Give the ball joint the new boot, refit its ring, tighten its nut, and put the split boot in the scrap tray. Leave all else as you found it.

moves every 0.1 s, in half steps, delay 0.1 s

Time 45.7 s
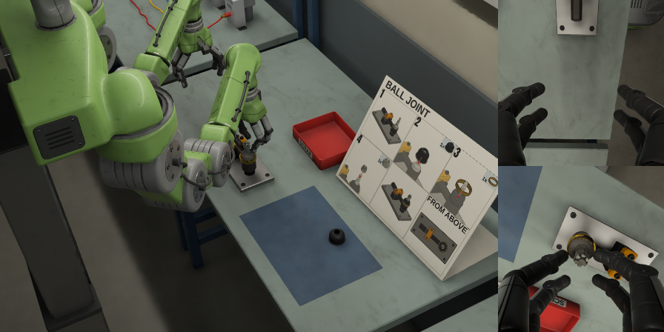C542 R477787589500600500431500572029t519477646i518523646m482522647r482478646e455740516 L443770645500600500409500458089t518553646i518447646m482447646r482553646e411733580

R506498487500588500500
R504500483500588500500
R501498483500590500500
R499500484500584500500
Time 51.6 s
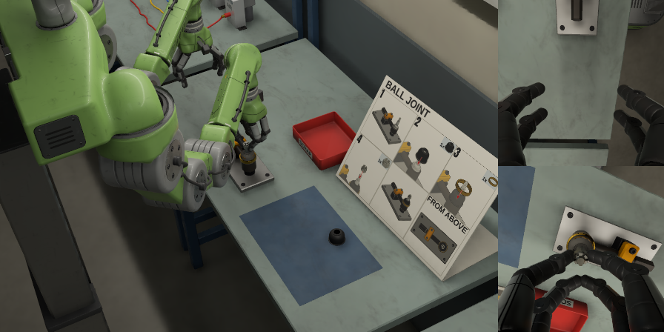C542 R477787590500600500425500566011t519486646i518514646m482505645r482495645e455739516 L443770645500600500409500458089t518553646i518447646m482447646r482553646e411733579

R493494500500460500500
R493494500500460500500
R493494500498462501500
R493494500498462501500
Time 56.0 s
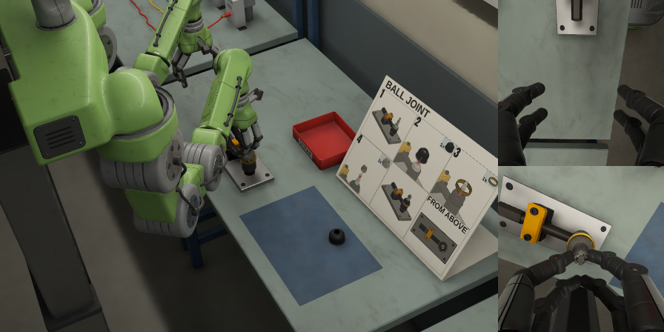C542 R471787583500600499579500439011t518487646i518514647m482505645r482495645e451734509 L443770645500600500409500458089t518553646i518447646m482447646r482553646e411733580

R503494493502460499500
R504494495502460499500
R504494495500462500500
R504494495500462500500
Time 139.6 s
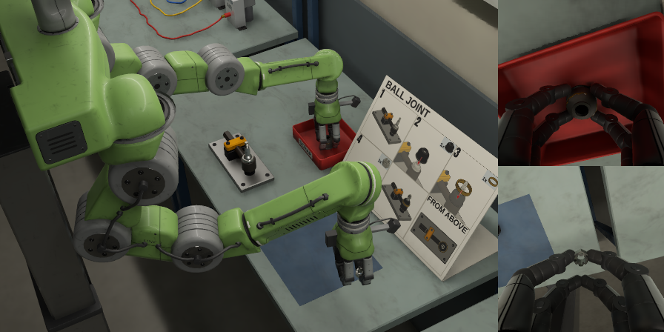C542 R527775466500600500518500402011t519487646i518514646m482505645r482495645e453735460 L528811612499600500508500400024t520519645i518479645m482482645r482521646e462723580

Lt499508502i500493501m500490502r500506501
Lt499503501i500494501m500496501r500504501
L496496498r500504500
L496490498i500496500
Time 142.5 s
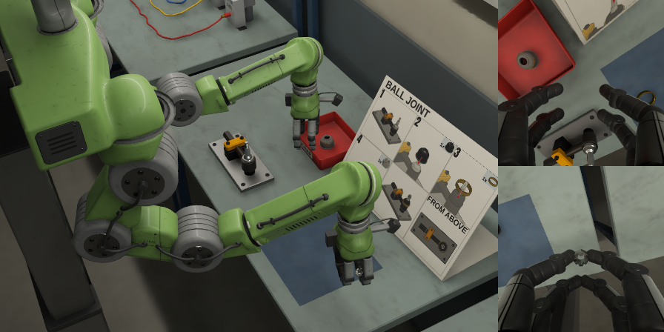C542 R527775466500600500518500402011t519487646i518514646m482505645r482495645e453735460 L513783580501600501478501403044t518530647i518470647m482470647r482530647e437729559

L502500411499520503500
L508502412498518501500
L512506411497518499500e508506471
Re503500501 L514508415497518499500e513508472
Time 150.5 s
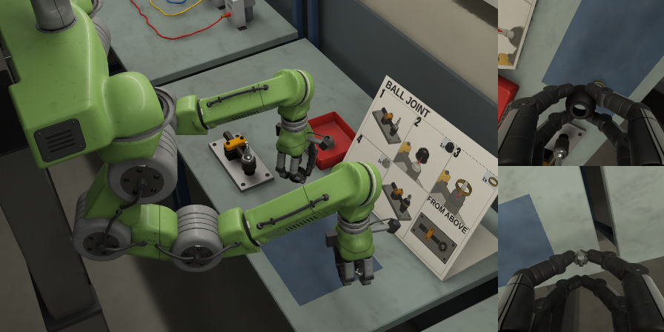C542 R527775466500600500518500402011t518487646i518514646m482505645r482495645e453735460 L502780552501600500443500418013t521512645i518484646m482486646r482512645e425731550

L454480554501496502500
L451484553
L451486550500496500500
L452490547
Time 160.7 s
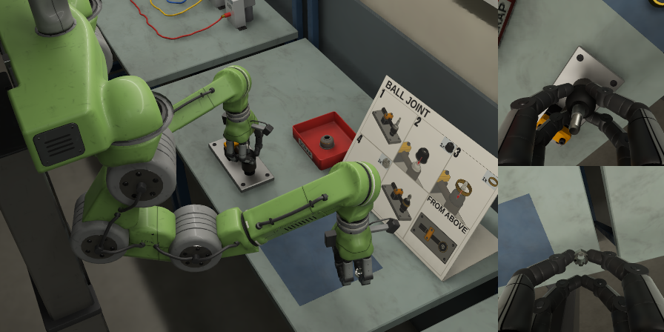C542 R527775466500600500518500402011t519487646i518514646m482505645r482495645e453734460 L473796586506599511450513414014t521513645i518483646m482488646r482512644e400746550

Li503540473m504532480r504477491
Li503540473m504532480r504477491
Li503540473m504532480r504477491
Li504540473m504532480r504477491
Li504540473m504532480r503477491
Li504540473m504532480r503477491
L499510498i504540473m504532481r503477492
L499508498i504540473m504532481r503477492
L499504498i504540473m504532481r503477492
Li504540473m504532481r503477492
L499502498i504540473m504532481r503477492
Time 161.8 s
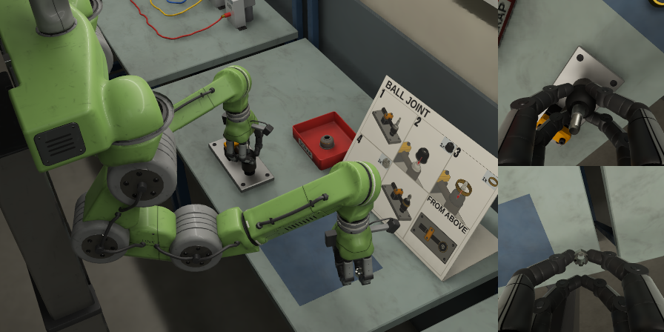C542 R527775466500600500518500402011t519487646i518514646m482505645r482495645e453734460 L473796586506599511450513414014t521513645i518483647m482488646r482512644e400746550

L499500498i504540473m504532481r503477492
L499498498i504540473m504532481r503477492
Li504540472m504532480r503477491
Lt495474483i504540472m504532480r503477491
Li504540472m504532480r503477491
Li504540472m504532480r503477491
Li504540472m504532480r503477491
Rt499515493i501476489 Li504540472m504532480r503477491
Ri501476489 Li504540472m504532480r503477491
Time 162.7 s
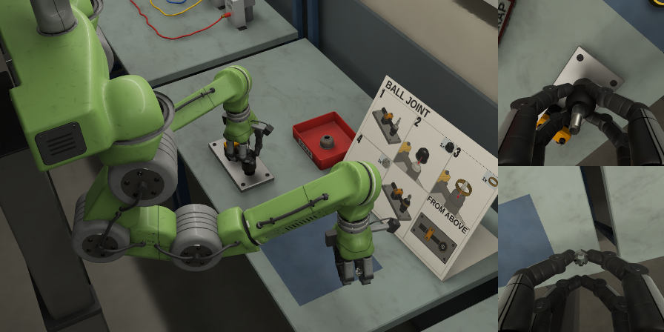C542 R527775466500600500518500402011t519487646i518514646m482505645r482495645e453734460 L473796586506599511450513414014t521513645i518483646m482488646r482512644e400746550

Ri501476488 Li504540472m504532480r503477491
Ri501476488 Li504540472m504532480r503477491
Li504540472m504532480r503477491
Lt496473483i504540472m504532480r503477491
L499496498i504540472m504532480r503477491
Li504540472m504532480r503477491
Li504540472m504532481r503477491
Li504540472m504532481r503477491
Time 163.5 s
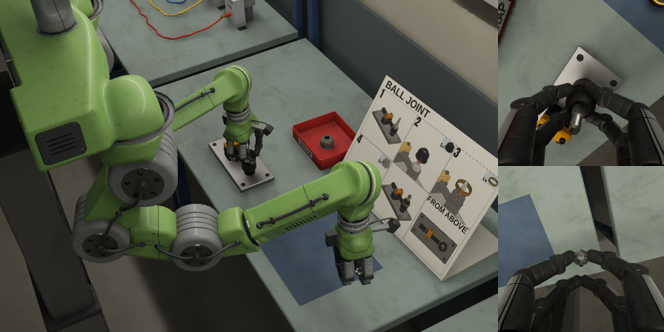C542 R527775466500600500518500402011t518487646i518514646m482505645r482495645e453734460 L473796586506599511450513414014t521513645i518483647m482488646r482512644e400746550

Li504540472m504532481r503477491
Li504541472m504532481r503477491
Li504541472m505532481r503477491
Li504541472m505532481r503477491
Li504541471m505532480r503477491
Li504541471m505532480r503477491
Li504541472m505532481r503477491
Li504541471m505532481r503477491
Lt496476486i503536477m503528485r503480493
L499498498t498490496i502517493m502512495r501491498
L499500498t500501500i500499500m500499500r500500501
Lr500501500
Lt500502500i500498500m500499499r500502500
Lt499502500m500499499r500504500
Lt499505500i500496499m500496499r500507501
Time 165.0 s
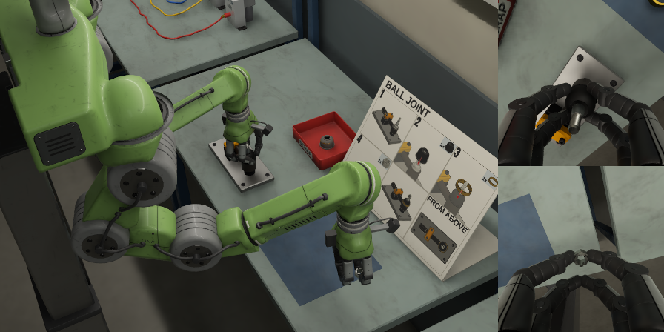C542 R527775466500600500518500402011t518487646i518514646m482505645r482495645e453734460 L473796586506599512450513414019t522515645i518480647m482485646r482512644e399746549

Lt498513500i500490499m500487500r500516502
Lt498517501i500489500m500483500r500522503
Lt498514501i500493500m500489501r500525504
Lt499504501r500527504
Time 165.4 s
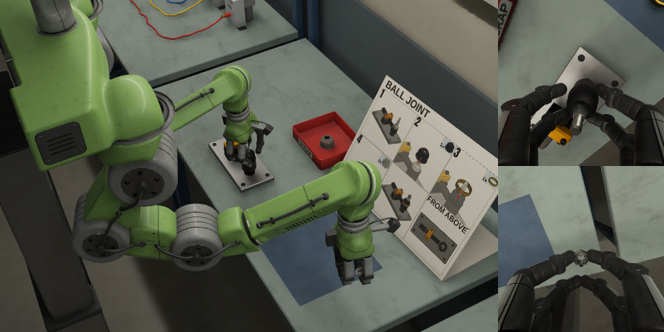C542 R527775467500600500518500402011t518487646i518514646m482505645r482495645e453734460 L474796587507599512450514415038t520527646i518473646m482474646r482515643e399746549

Lt499498500r500529504
Lt500497500r500531504
Lm500501500r500532504
Lr500503501
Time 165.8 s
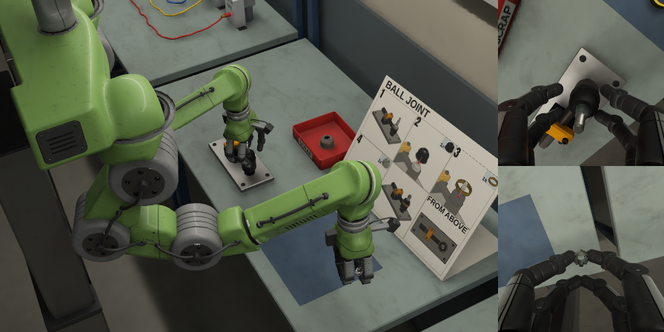C542 R527775466500600500517500402011t518487646i518514646m482505645r482495645e453734460 L473796586507599512450513415044t519530646i518470646m482469647r482541647e399746549

Lr500488500
Rt501515493i499476488 Lr500484499
Ri499476488
Ri499476488
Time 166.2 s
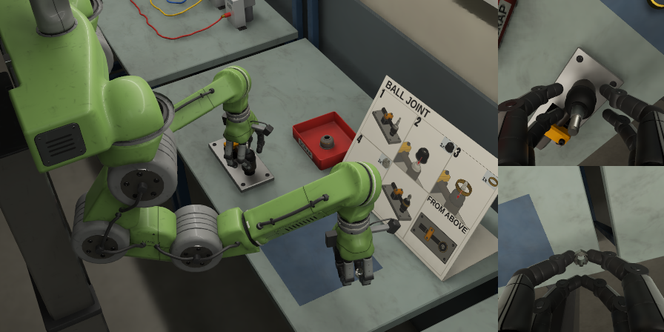C542 R527775466500600500517500402011t518487646i518514646m482505645r482495645e453734460 L474796586507599511450513414044t519530646i518470646m482470647r482535647e399746549

Ri499476488 L497494499r500498500e503486501
Ri499476488 L497482499497500502500e507480503
Ri499476488 L498474501495500503500e513482506
Ri499476488 L499472503495500503500
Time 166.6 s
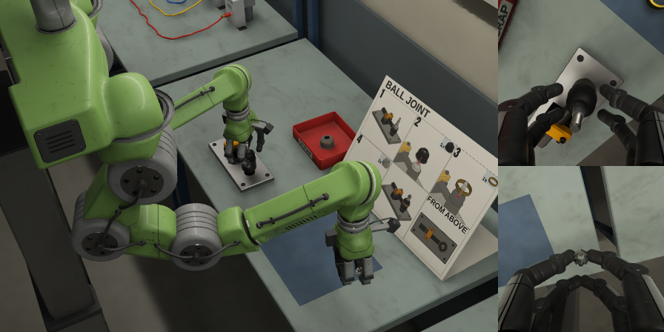C542 R527775466500600500518500402011t519487646i518514646m482505645r482495645e453734460 L473795586506599510450512414044t519530646i518470646m482470647r482530646e400744550

Ri499476488 L498470501495500503500
Ri499476488 L497470499493500504500
Ri499476488 L497470499493500504500
Ri499476488 L498470501493498504500
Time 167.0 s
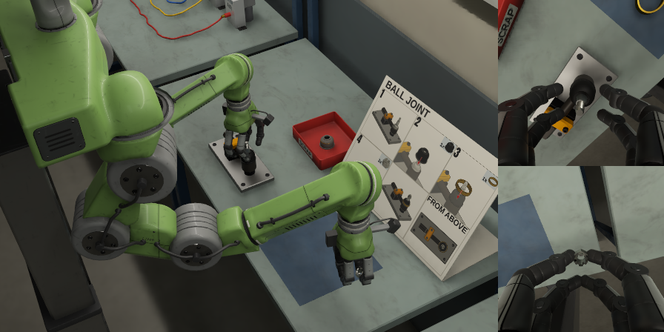C542 R527775466500600500518500402011t519487646i518514646m482505645r482495645e453734460 L473789586503600506450507414044t519530646i518470646m482470647r482530647e402741551

Ri499476488 L498470501492498503500
Ri499476488 L498468501494500502500
L501470494495502503500e514488507
L509470480e515494505
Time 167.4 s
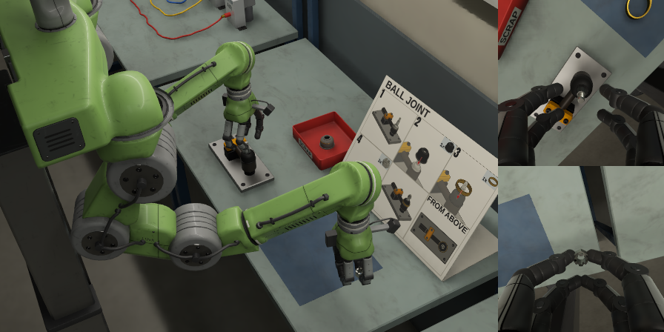C542 R527775466500600500518500402011t519487646i518514646m482505645r482495645e453734460 L473783586501600502450502413044t519530646i518470646m482470647r482530647e405736552

L514474467498504501500e512498500
L517482456500504500500e509498496
L521492451500504500500e508500495
L521500448500504500500e508500495
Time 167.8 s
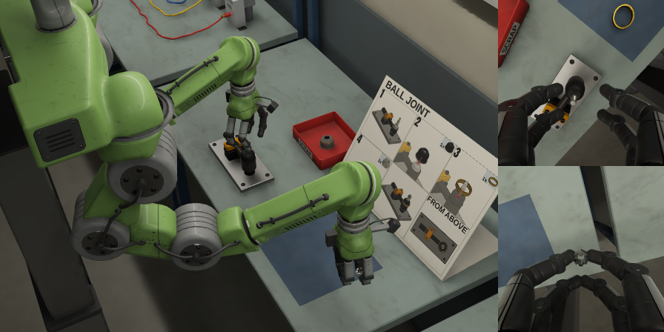C542 R527775466500600500518500402011t519487646i518514646m482505645r482495645e453734460 L476778580500600501448500415044t519530646i518470646m482470647r482530647e407736553

L520506449500504500500e508500495
L519508452499504498500e508502495
L520512454497504499500e509504496
Re500498500 L519516455498504501500e511508495
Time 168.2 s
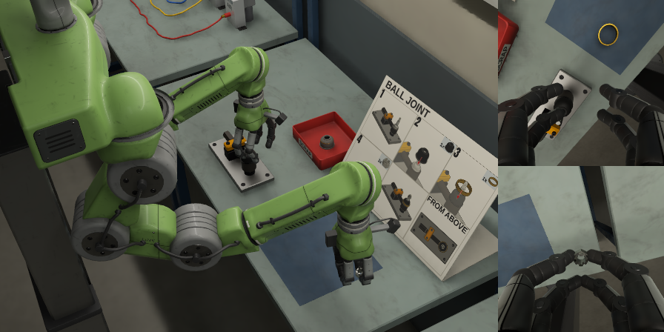C542 R527775466500600500518500402011t519487646i518514646m482505645r482495645e453734460 L481779568500600501445501416044t519530646i518470646m482470647r482530647e409736551

L520518454500504500500t500499500i500502500m500502500r500498500
L521522455499506498500t500494499i500510498m500510498r500490498
L519524459t500499500i500503500m500503500r500497500
L516528461499504498500i500498500m500498500r500502500
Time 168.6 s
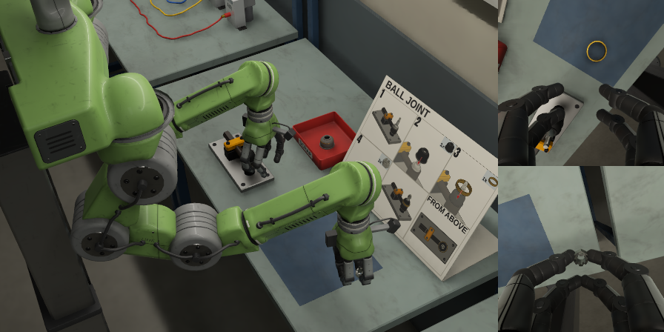C542 R527775466500600500518500402011t519487646i518514646m482505645r482495645e453734460 L486783559499600500442500418036t519527646i518475646m482475646r482525646e412738550

L514532463499504498500i500495501m500495501r500505501
L512534466499504498500
L510536472499504498500
L510542475500506500500
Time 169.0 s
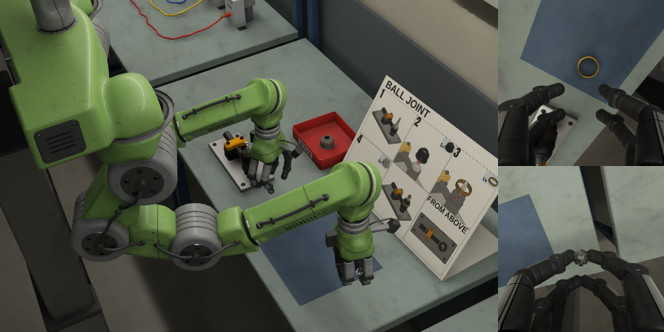C542 R527775466500600500518500402011t519487646i518514646m482505645r482495645e453734460 L489789552500600500441500420041t519529646i518471646m482472647r482529646e413740549

L508548478
L506548484499504498500
L504548488501504497500
L502552492501504497500
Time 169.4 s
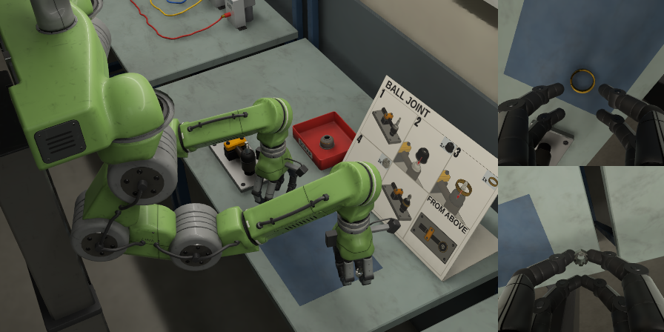C542 R527775466500600500518500402011t519487646i518514646m482505645r482495645e453734460 L491799548499600500438500422042t519529646i518471646m482471647r482529647e415744548

L498548494499504498500
L499532498
L498516501
hold
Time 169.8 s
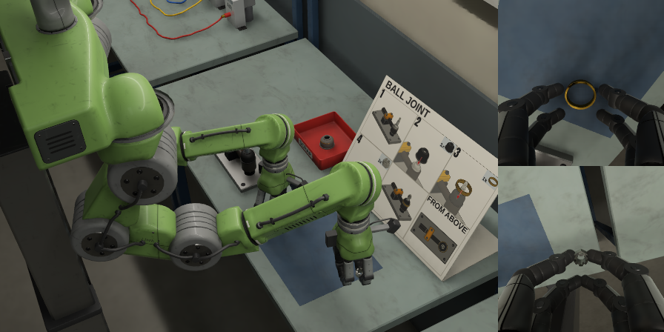C542 R527775466500600500518500402011t519487646i518514646m482505645r482495645e453734460 L492809546500600500436500423042t519529646i518471646m482471647r482529647e415747548

hold
hold
L497500499t500499500i500502500m500502500r500498500
L497504499t500492498i500513497m500513497r500487497
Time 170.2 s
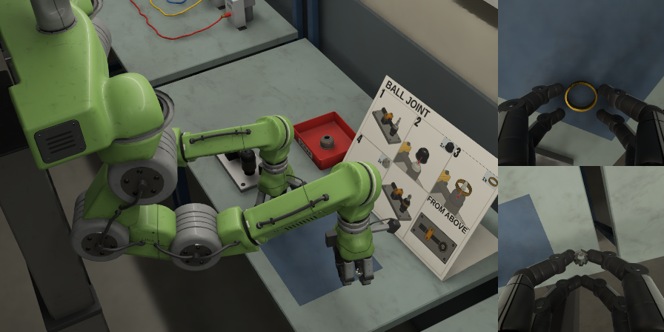C542 R527775466500600500518500402011t519487646i518514646m482505645r482495645e453734460 L492809546500600500436500423042t519529646i518471646m482471647r482529647e415748548

L499506498t500499500i500502500m500503500r500497500
L499506498i500498501m500498501r500502501
L500506500m500494501
L498504501
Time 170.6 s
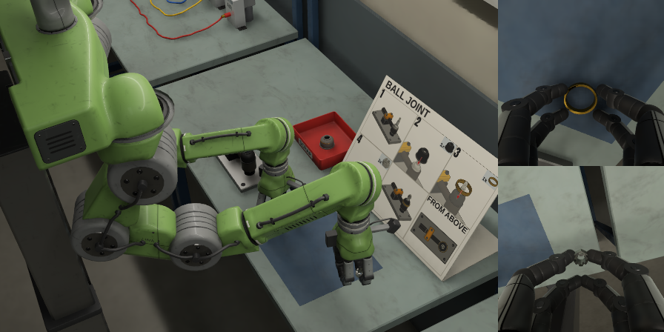C542 R527775466500600500518500402011t519487646i518514646m482505645r482495645e453734460 L492811546500600500436500423036t519527646i518474646m482475647r482525647e415748548

L498502501i500499500r500501500
L497502499
hold
L497502499
hold
L498500501
Lr500501500
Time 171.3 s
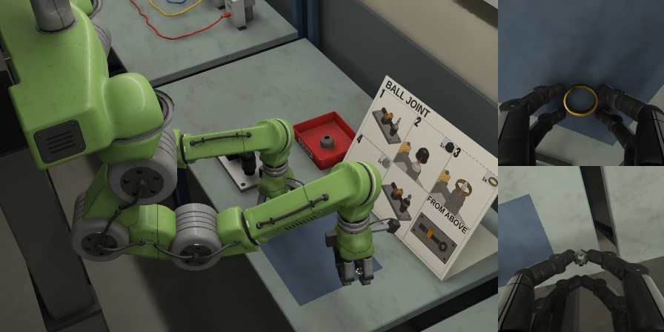C542 R527775466500600500518500402011t519487646i518514646m482505645r482495645e453734460 L492812546500600500436500423039t519527646i518473646m482473646r482527647e415748548

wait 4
Li500501500m500501500r500499500
Lt500496500i500505500m500505500r500495500
hold
Li500505500m500505500r500495500
Lt500496500i500505500m500505500r500495500
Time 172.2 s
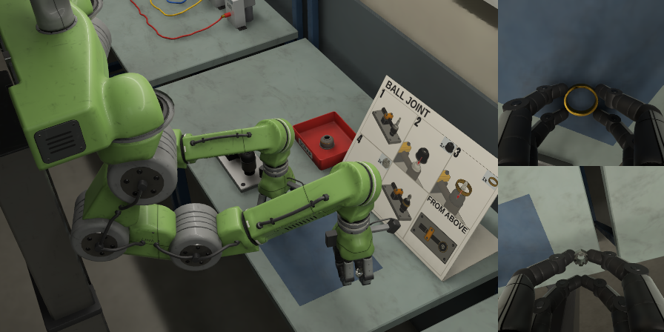C542 R527775466500600500518500402011t519487646i518514646m482505645r482495645e453734460 L492812546500600500436500423032t519524646i518476646m482477646r482524647e415748548

Li500505500r500495500
Lt499500500i500502499m500502499r500498499
Lt500495498i500509497m500509497r500491497
L497502499t500489496i500517494m500516494r500484494
Lt500486496i500520493m500519493r500480493
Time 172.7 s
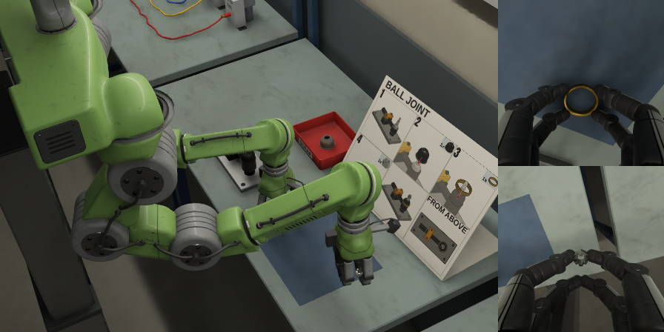C542 R527775466500600500518500402011t519487646i518514646m482505645r482495645e453734460 L492812546500600500436500423028t519523646i518479646m482479646r482521646e415748548

Lt500488496
hold
hold
hold
L498502501
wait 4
L497500499
hold
hold
